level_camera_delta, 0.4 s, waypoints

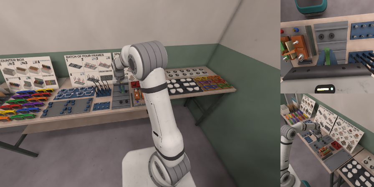R -145 515 557, 0 100 0, -99 0 -15, 14. Base. Camera 616, 0 70 71, 100 0 0

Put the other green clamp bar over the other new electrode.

R594487490500500500495 B500500500
